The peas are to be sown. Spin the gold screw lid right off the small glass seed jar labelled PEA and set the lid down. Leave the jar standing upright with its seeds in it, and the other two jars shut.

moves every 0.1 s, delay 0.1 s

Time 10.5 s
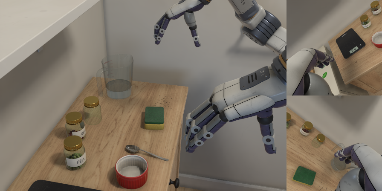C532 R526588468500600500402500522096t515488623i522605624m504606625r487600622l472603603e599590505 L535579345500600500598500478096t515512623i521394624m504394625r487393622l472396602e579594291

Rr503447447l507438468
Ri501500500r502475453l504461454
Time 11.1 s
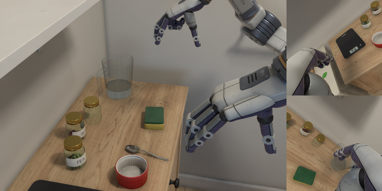C532 R526588468500600500402500522096t515488623i524605624m506606625r490540568l478539563e599590505 L535579345500600500598500478096t515512623i521394624m504394625r487393622l472396602e579594291

Rl500500498 L484510511507496501500t500487503i500507502m500504500e499505498
L473517519511493501500t500492501i500506501m500505500l500502501e497510498
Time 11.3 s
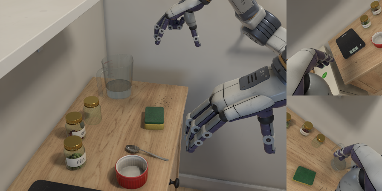C532 R526588468500600500402500522096t515488623i524605624m506606625r490540566l479539560e599590505 L534580346500600503598501480094t515507624i521400625m504397625r488397622l472398604e579595291

L466521523515491502500i500504500m500505500r500505500l500502501
L463524526517490502500i500503499m500505500l500503502
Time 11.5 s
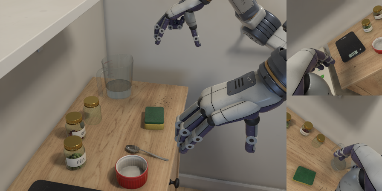C532 R526588468500600500402500522096t515488623i524605624m506606625r490541566l479539560e599590505 L528584350499599511599503485085t515501625i521403626m504399625r487400622l472401605e577598291

L462524527517490503500t500499500i500499500m500501500l500502501
L462525527517490503500t500481500i500508501m500505500
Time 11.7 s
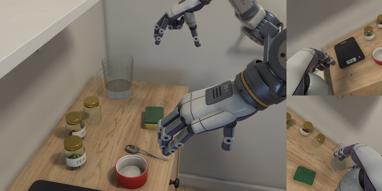C532 R526588468500600500402500522096t515488623i524605624m506606625r490541566l478539560e599590505 L520588356496597522600506493082t515501625i521405625m504403625r488403622l472403606e575601291

L462525527517490503500t500501500i500501500m500502500r500501500
L463525527517490502500t500504499i500500499
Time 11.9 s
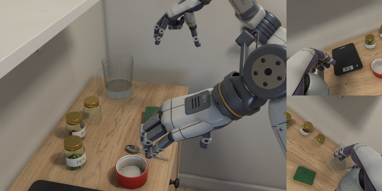C532 R526588468500600500402500522096t515488623i524605624m506606625r490541566l478539560e599590505 L513593362492594533600508500072t515493625i521408626m504404625r488404622l472404606e573605292

L462525527518490502500e491515506
L463524527517490502500
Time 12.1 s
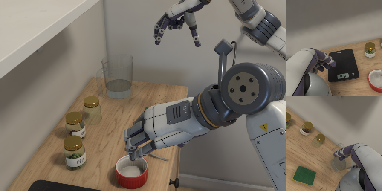C532 R526588468500600500402500522096t515488623i524605624m506606625r490541566l478539560e599590505 L505598368489590543599509508079t515499625i521406625m504405625r488404622l472404606e571608293

L463525527517489503500
L463526529517489503500
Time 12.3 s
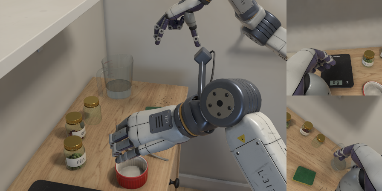C532 R526588468500600500402500522096t515488623i524605624m506606625r490541566l478539560e599590505 L497603373484584552598509516082t515502624i521405625m504405625r488404622l472404606e569611295

L462527529517490503500
L461527529517490502500
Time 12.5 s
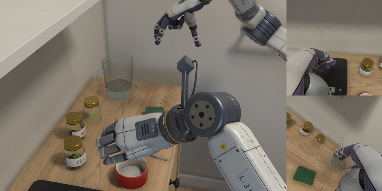C532 R526588468500600500402500522096t515488623i524605624m506606625r490541566l478539560e599590505 L489608379478577560597508524082t515502624i521405625m504405625r488404622l472404606e566616298

L461528530517490502500
L462529531517490502500e484520525
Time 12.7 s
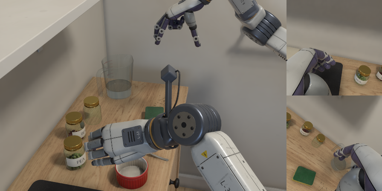C532 R526588468500600500402500522096t515488623i524605624m506606625r490541566l478539560e599590505 L481613385473569567595506531082t515502624i521405625m504405625r488404622l472404606e563620303

L462530532516490503500e485519526
Re500500500 L464530531514491503500e486520530
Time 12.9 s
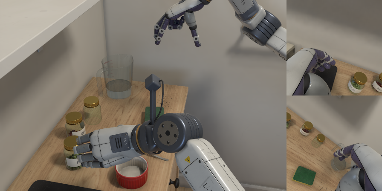C532 R526588468500600500402500522096t515488623i524605624m506606625r490541566l478539560e599590505 L473618392468561572592503538082t515502624i521405625m504405625r488404622l472404606e560623308

L467531531511493502500
L473530528507495501500
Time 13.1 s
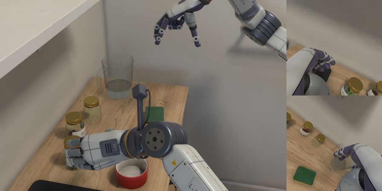C532 R526588468500600500402500522096t515488623i524605624m506606625r490541566l478539560e599590505 L466624398463554576590501543082t515502624i521405625m504405625r488404622l472404606e557628314

L479528525
L486519517
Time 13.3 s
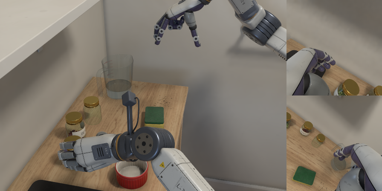C532 R525588468500600500402500522096t515488623i524605624m506606625r490541566l478539560e599590505 L461630404460550577589500546082t515502624i521405625m504405625r488404622l472404606e555631320

L494509508
L499502502
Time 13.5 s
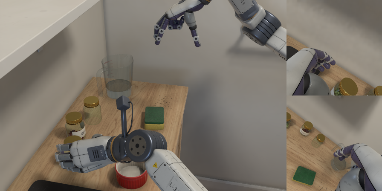C532 R525588468500600500402500522096t515488623i524605624m506606625r490541566l478539560e599590505 L458633407460550577589500546082t515502624i521405625m504405625r488404622l472404606e554632323

hold
hold
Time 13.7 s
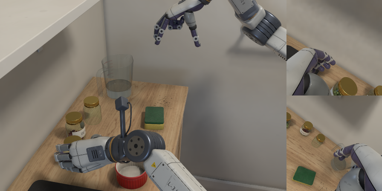C532 R526588468500600500402500522096t515488623i524605624m506606625r490541566l478539560e599590505 L458634407460550577589500546082t515502624i521405625m504405625r488404622l472404606e554632323

L495513508t500498500i500502500r500503500l500502501
L490525516t500492501i500505501m500502500
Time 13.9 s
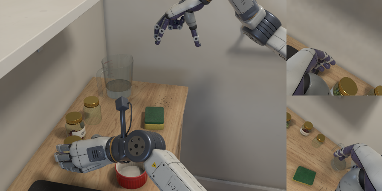C532 R526588468500600500402500522096t515488623i524605624m506606625r490541566l478539560e599590505 L458634407460550577589500546082t515502624i521405625m504405625r488404622l472404606e554633324

L487533522t500497500i500503500m500503500e496510523
L488530521t500493501i500504501r500506500l500505502
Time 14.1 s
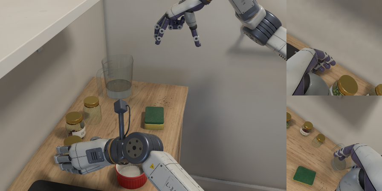C532 R526588468500600500402500522096t515488623i524605624m506606625r490541566l478539560e599590505 L456640411460550577589500546076t515498625i521408625m504406625r488407622l472405607e553635328

L491524517t500497500i500504500m500504500r500505500
L493520513t500496500i500505500m500505500r500505500l500504501
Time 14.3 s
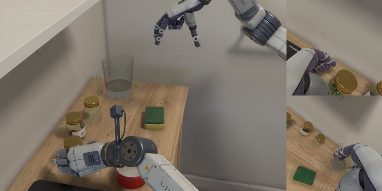C532 R525588468500600500402500522096t515488623i524605624m506606625r490541566l478539560e599590505 L453646415460550577589500546072t515496625i521409626m504407625r488410622l472408608e553637333

L495513507i500503500m500505500r500505500l500505501
L498507503t500497500i500504500m500505500r500505500l500505500
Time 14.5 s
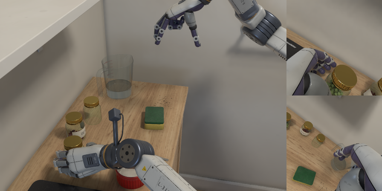C532 R526588468500600500402500522096t515488623i524605624m506606625r490541566l478539560e599590505 L452650417460550577589500546067t515493625i521413626m504411625r488412622l472411609e552638335

L500502500t500497500i500504500m500505500r500505500l500505500
Lt500497500m500505500r500505500l500504500
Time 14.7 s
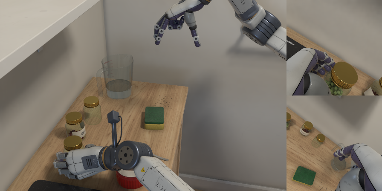C532 R525588468500600500402500522096t515488623i524605624m506606625r490541566l478539560e599590505 L452651418460550577589500546063t515492625i521414626m504413625r488416621l472415609e552639335

L500501500t500497500i500504500m500505500r500505500l500505500
L500502500t500497500i500505500m500505500r500505500l500505500
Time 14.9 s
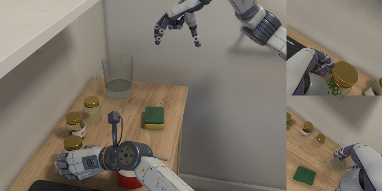C532 R526588468500600500402500522096t515488623i524605624m506606625r490541566l478539560e599590505 L452651418460550577589500546059t515491625i521416626m504416625r488418622l472416609e552639335

Lt500496500m500505500r500505500l500505500
Lt499500500i500501500m499500500r500503500l500502500
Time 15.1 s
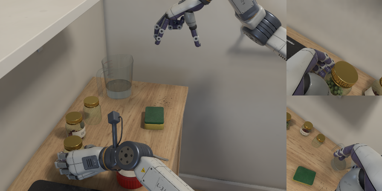C532 R526588468500600500402500522096t515488623i524605624m506606625r490541566l478539560e599590505 L452651418460550577589500546056t516490625i521419626m504419625r488422622l472421609e553639335

Lt500490499i500505499m500502499
Lt501480497i500510499m500505499
Lt501473495i500514498m500507498
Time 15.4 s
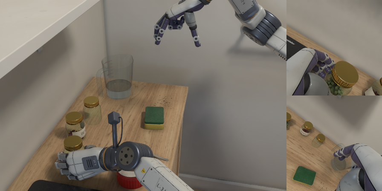C532 R526588468500600500402500522096t515488623i524605624m506606625r490541566l478539560e599590505 L452651418460550577589500546054t516488625i521419625m504419625r488424622l472422609e553639335

R496503497500503500500t500511501i500485501m500488500 L500497500t502463491i499520497m500511498
R489507493500507500500e497493492 L500491500t503458487i499524495m500513497r500506499
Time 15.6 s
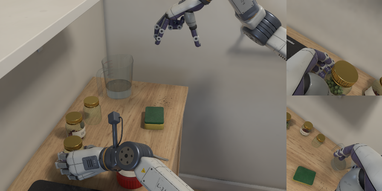C532 R526588468500600500402500522096t515488623i524605624m506606625r490541566l478539560e599590505 L452651418460550577589500546052t516487624i521419625m504419625r488423622l472422609e552639335

R481512488500512500500t500513501i500487500m500488500e493491485 L501479499t504456486i499527494m501516497r500507499l500502500
R476515484500516500500t500512500i500491500m500488500e488493478 L503465499i499528494m501517497l500503500
